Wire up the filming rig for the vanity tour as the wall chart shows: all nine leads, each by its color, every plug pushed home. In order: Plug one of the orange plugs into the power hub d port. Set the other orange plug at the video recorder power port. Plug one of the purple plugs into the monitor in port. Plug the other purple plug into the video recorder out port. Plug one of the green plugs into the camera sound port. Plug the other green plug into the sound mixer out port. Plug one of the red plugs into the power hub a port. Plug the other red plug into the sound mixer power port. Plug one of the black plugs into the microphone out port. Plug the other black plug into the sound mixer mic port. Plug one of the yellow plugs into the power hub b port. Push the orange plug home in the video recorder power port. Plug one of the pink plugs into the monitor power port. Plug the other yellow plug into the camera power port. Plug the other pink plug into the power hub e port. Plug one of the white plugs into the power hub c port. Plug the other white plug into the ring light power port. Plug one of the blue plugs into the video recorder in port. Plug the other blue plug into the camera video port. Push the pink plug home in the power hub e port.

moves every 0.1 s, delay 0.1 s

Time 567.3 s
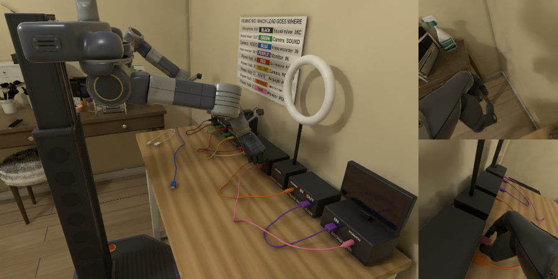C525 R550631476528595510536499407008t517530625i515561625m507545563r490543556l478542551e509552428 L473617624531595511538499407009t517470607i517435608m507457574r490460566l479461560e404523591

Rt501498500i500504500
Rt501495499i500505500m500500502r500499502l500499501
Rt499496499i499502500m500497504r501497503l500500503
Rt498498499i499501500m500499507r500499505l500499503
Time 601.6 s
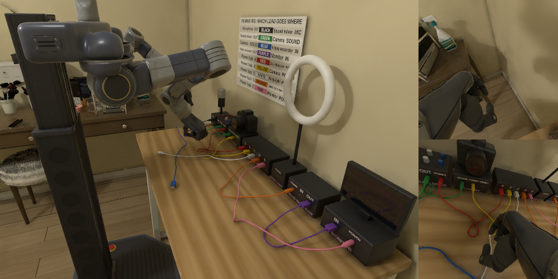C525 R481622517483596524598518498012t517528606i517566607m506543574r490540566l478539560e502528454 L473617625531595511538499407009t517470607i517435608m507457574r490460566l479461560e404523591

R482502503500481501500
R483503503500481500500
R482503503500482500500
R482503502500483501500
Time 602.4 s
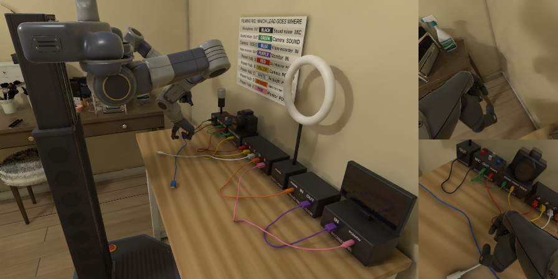C525 R466626519472595510584519550012t517528606i517566607m506543574r490540566l478539560e501528455 L473617624531595511538499407009t517470607i517435608m507457574r490460566l479461560e404523591

R485504499501485500500
R486504498501486501500
R487504498500487501500
R487504497500487500500
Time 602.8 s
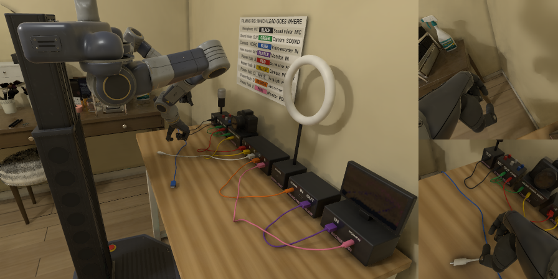C525 R459627519469595504571520568012t517528606i517566607m506543574r490540566l478539560e501528455 L473617625531595511538499407009t517470607i517435608m507457574r490460566l479461560e404523591

R487504497502488500500
R488505496502489500500
R489506496502490500500
R488507496502490500500
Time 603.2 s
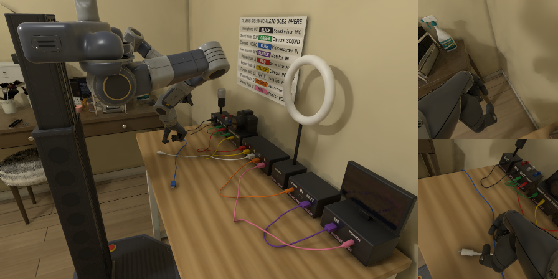C525 R454630518469595500557518580012t517528606i517566607m506543574r490540566l478539560e501530455 L473617624531595511538499407009t517470607i517435608m507457574r490460566l479461560e404523591

R489507496502491500500e502511498
R490506497502492500500
R492506497502493500500e504514495
R492505497502493500500e504515494
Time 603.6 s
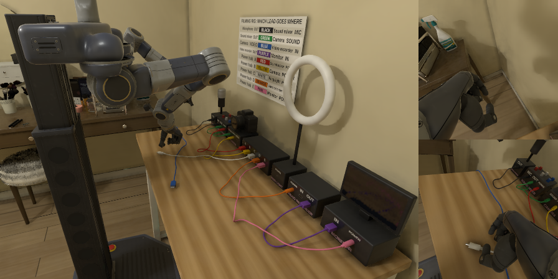C525 R450633517469595499546516587012t517528606i517566607m506543574r490540566l478539560e502535454 L473617624531595511538499407009t517470607i517435608m507457574r490460566l479461560e404523591

R492506497502493500500e503513495
R492506497501493500500e502513496
R493504498501494500500
R494504498501495500500e501512496
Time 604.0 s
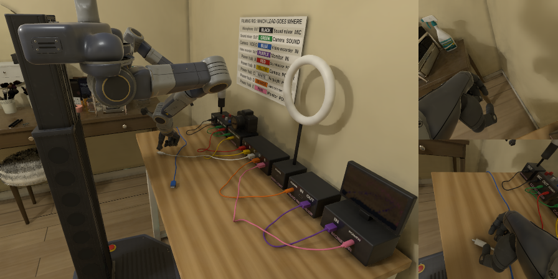C525 R447636516469595497536514592012t517528606i517566607m506543574r490540566l478539560e503540452 L473617624531595511538499407009t517470607i517435608m507457574r490460566l479461560e404523591

R496503498501497500500
hold
hold
hold
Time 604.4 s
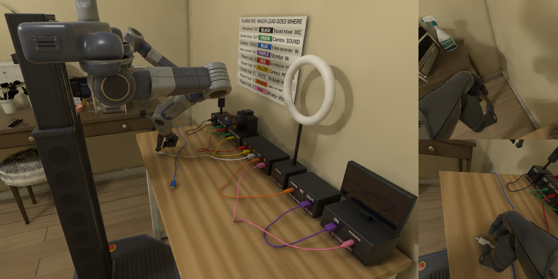C525 R446637516470595497533513593012t517528606i517566607m506543574r490540566l478539560e503543451 L473617624531595511538499407009t517470607i517435608m507457574r490460566l479461560e404523591

R499501499t500501500i500499500
R499503498501500499500t501504499i501496499m500500499r500501498l500500499
R499506498502501499500t500502500i500499500m500501500r500501500l501500500
R499509498502501499500t501505499i501496499m500500498r500500498l501500499
R500511498503501499500t500499501i499501501m500500501r500500501l500500501
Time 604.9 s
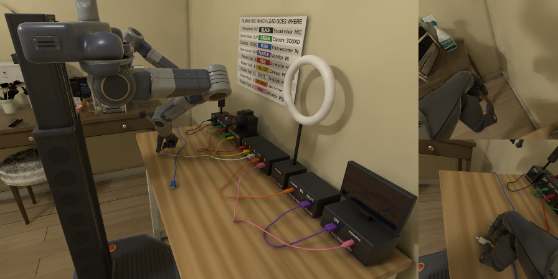C525 R445639516470596499534511593008t517530606i518564607m506544573r490541565l479539559e503547450 L473617624531595511538499407009t517470607i517435608m507457574r490460566l479461560e404523591

R500511498e501520491
R500508498502500500500
R500504499t500499500i500501500e500513492
R499502499
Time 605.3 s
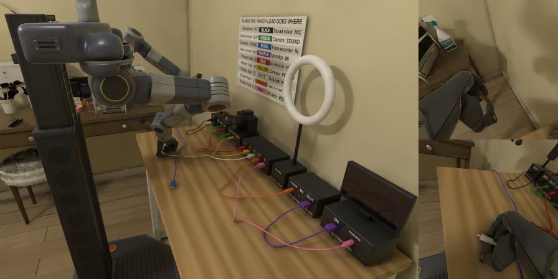C525 R446643516471596502534508594009t517530607i518564608m506543574r490541566l478539560e504555446 L473617624531595511538499407009t517470607i517435608m507457574r490460566l479461560e404523591

hold
hold
hold
Rt500505500i500496501
hold
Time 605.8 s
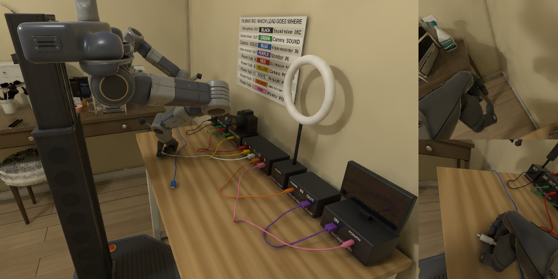C525 R446643516471596503534508594009t517529606i518564607m506543574r490541566l478539560e504555446 L473617624531595511538499407009t517470607i517435608m507457574r490460566l479461560e404523591

Ri500496501
Rt500502500i500495500
Ri501495500
Rt500497500i500499500
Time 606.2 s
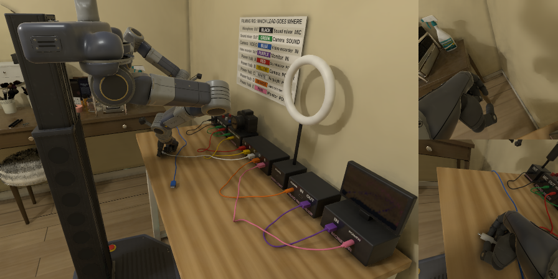C525 R446643516471596503534508594002t517534607i518559608m506543574r490541566l478539560e504555446 L473617625531595511538499407009t517470607i517435608m507457574r490460566l479461560e404523591

Rt500500498i500499499m500500499r500500499l501500499
Rt500503497i500499498m500500497r500500497l501500497
Rt501504498i501497498
Rm500500497r500500497l500500497
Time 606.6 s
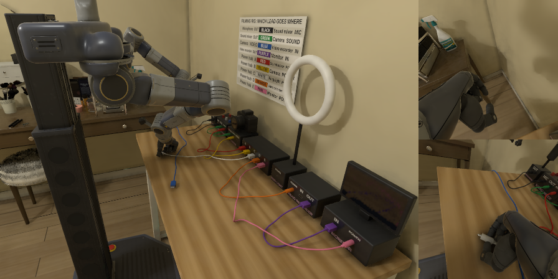C525 R446643516471596502534508594002t517534605i518558607m506543572r490541564l479539558e504555446 L473617624531595511538499407009t517470607i517435608m507457574r490460566l479461560e404523591

Rt500502500i500497500m500500497r500500497l500500498
Rm500500497l500500498
Rm500500497r500500497l500501498
Rt500503499i500497499m500500497l500501498
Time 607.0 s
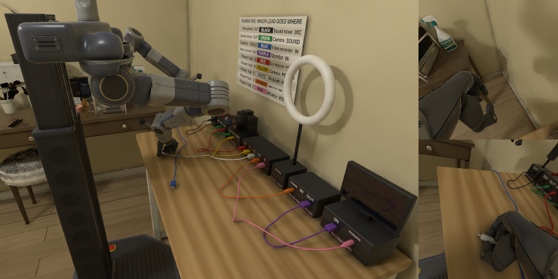C525 R446643516471596502534508594001t517534606i518558607m506543569r490540561l479539555e504555446 L473617624531595511538499407009t517470607i517435608m507457574r490460566l479461560e404523591

Ri501496499m500500497r500501498l500501498
Rm500501498l500501498
Rm500501498r499501499
R499497499499501499500t501506497i501494497m500501500r499501499
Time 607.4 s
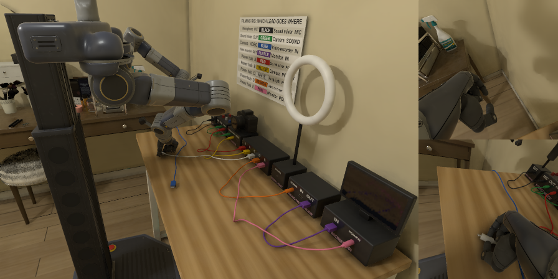C525 R446643516471596502534508594002t517534606i519557607m506544565r490541559l478541553e504555446 L473617624531595511538499407009t517470607i517435608m507457574r490460566l479461560e404523591

R499491499498502500500t501511495i501490495
R500486500498502500500t501510495m500500499r500501498l500500499
R501485499497502500500t501506497i501494497m500500498
R502486499497502500500t501504499i501496498r500501498l500501499
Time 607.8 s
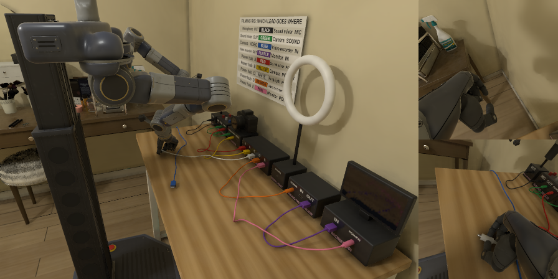C525 R446639516471596500537511592001t517535606i519557607m506545564r490542557l478541552e504550448 L473617625531595511538499407009t517470607i517435608m507457574r490460566l479461560e404523591

R502488498498504500500
R502489498499505501500t501505498
R503489499499506501500
R504489499499507500500
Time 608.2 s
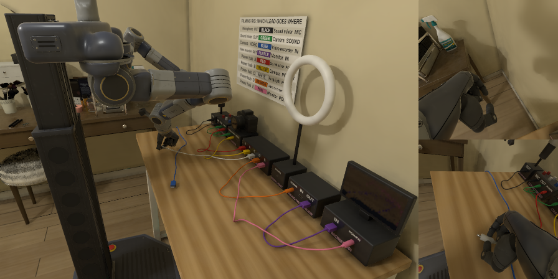C525 R447634515470595499543514589001t518534606i519557607m506545563r490543556l478542551e505546448 L473617624531595511538499407009t517470607i517435608m507457574r490460566l479461560e404523591

R504489498499508500500
R506488498499509500500
R507487498499509501500
R508487496499509501500
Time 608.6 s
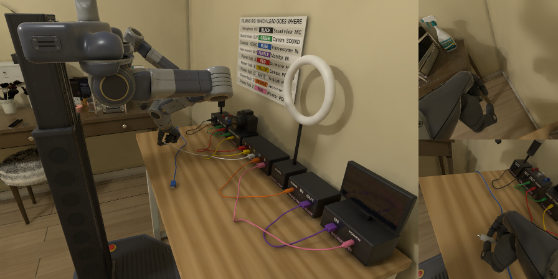C525 R450629515470595501554516583001t518534606i519557607m506545563r490543556l478542551e505544447 L473617625531595511538499407009t517470607i517435608m507457574r490460566l479461560e404523591

R510486496499510501500
R511487495499511501500
R511487495499511500500
R512487494498512500500
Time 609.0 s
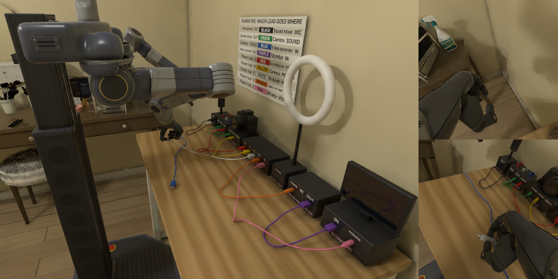C525 R454623514469595505566518573001t518534606i519557607m506545563r490543556l478542551e507541444 L473617624531595511538499407009t517470607i517435608m507457574r490460566l479461560e404523591

R513486494498513501500
R515487493499513501500
R516488493499513501500
R517489492498514501500
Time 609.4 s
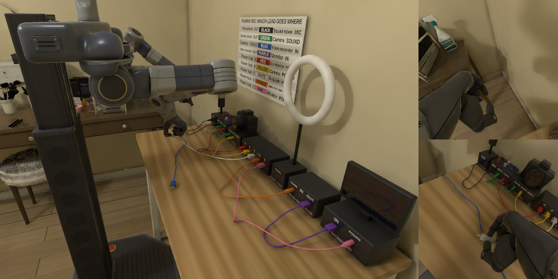C525 R461617511469595509579520558001t518534606i519557607m506545563r490543556l478542551e508538440 L473617625531595511538499407009t517470607i517435608m507457574r490460566l479461560e404523591

R518490491498515501500
R519491490498516501500
R519493489498516501500
R519495489498516501500
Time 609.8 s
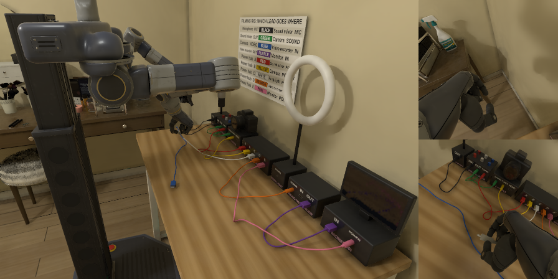C525 R469613508470594514590523538001t518534606i519557607m506545563r490543556l478542551e509535435 L473617624531595511538499407009t517470607i517435608m507457574r490460566l479461560e404523591

R519496488498517501500
R519497486499517500500
R519499484500517499500
R518500482500518498500
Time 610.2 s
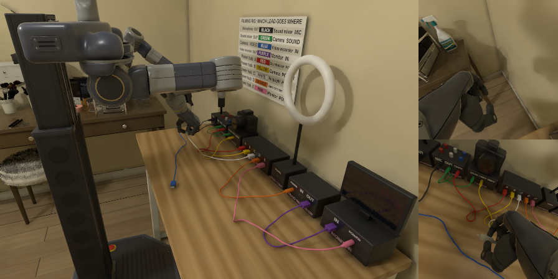C525 R477612502473594519596525513001t518534606i519557607m506545563r490543556l478542551e510535431 L473617625531595511538499407009t517470607i517435608m507457574r490460566l479461560e404523591

R517500481500518498500
R518501479500518498500
R518501478500519498500
R518501478500519498500
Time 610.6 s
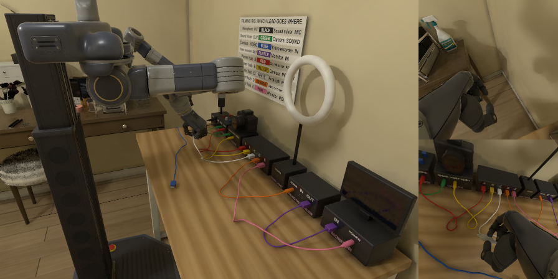C525 R486612494482595526596522485001t518534606i519557607m506545563r490543556l478542551e511535425 L473617624531595511538499407009t517470607i517435608m507457574r490460566l479461560e404523591

R518501477500518498500
R518502475500517499500
R519502474500518499500
R519502474500518498500
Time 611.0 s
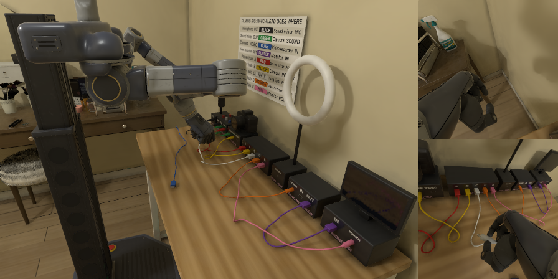C525 R495613484492595530589520459001t518534606i519557607m506545563r490543556l478542551e512535418 L473617625531595511538499407009t517470607i517435608m507457574r490460566l479461560e404523591

R519502476500516498500e500505481
R519502477500516499500
R520502477500516499500
R521503477500515498500
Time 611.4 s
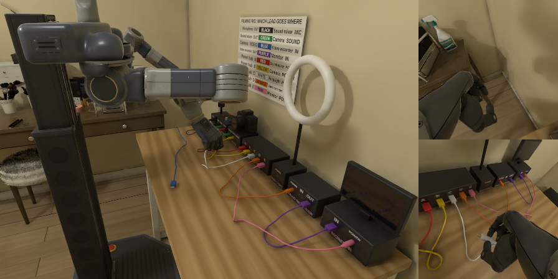C525 R504614474502595531576519438001t518534606i519557607m506545563r490543556l478542551e511537409 L473617624531595511538499407009t517470607i517435608m507457574r490460566l479461560e404523591

R521504476499513498500
R521508474498512498500
R522512473498511498500
R522515474498510498500
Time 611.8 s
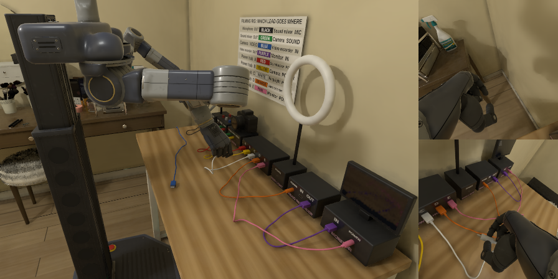C525 R513617463510596528562515423001t518534606i519557607m506545563r490543556l478542551e510537402 L473617624531595511538499407009t517470607i517435608m507457574r490460566l479461560e404523591

R521515475498509498500
R520515478499509498500
R519515481499509498500
R519515484498508498500
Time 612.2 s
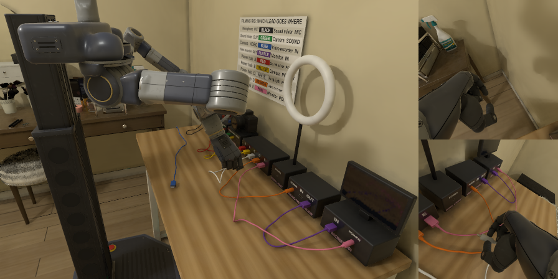C525 R523624453517596524551512415001t518534606i519557607m506545563r490543556l478542551e509540397 L473617624531595511538499407009t517470607i517435608m507457574r490460566l479461560e404523591

R518514488498508498500
R517511492499507499500
R516509495499506499500
R515507498499504499500
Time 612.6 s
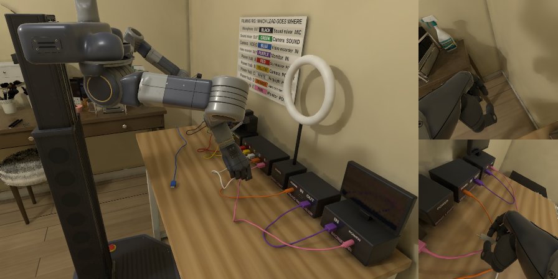C525 R532630449521596519541509409001t518534606i519557607m506545563r490543556l478542551e509543398 L473617624531595511538499407009t517470607i517435608m507457574r490460566l479461560e404523591

R515506499500502499500e500508503
R516505500500501499500
R516505501500501500500
R515505502500501500500
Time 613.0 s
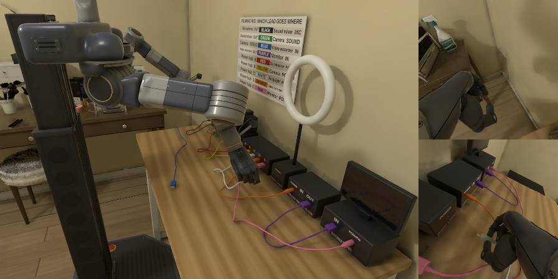C525 R539633449522596518538508408001t518534606i519557607m506545563r490543556l478542551e509545400 L473617624531595511538499407009t517470607i517435608m507457574r490460566l479461560e404523591

R514504502500501499500
R513503502500501499500
R512502502500501500500
R509501502500501500500
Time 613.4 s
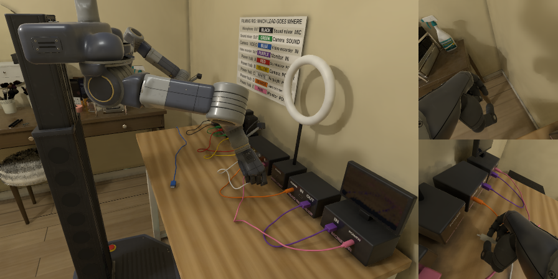C525 R546635450523596517537508407001t518534606i519557607m506545563r490543556l478542551e510547403 L473617624531595511538499407009t517470607i517435608m507457574r490460566l479461560e404523591

Rt501504498i501495497
R500500499
hold
hold
